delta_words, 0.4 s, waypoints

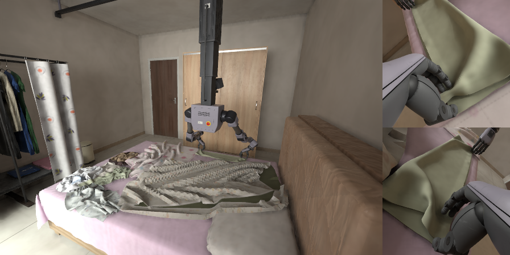R 678 874 1863, 1 100 0, -92 1 38, 47, tips 15 14 123, 23 74 125, 5 78 125, -13 73 122, -34 74 109. L 141 866 2102, -19 98 8, -91 -20 36, 32, tips 15 -24 124, 23 -71 125, 5 -71 125, -13 -71 121, -33 -71 109. Base. Camera 1380, 0 25 97, 100 -1 0

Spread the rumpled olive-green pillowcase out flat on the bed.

R left 1 up 59 near 27 tipaway 0 open 4t500499501i500506500m500503501r499507500l498506500 L left 23 up 67 near 19 tipnear 3 ccw 1 tipright 7 open 16t500508500i501493500m500492500r499492500l498492500 B500500500
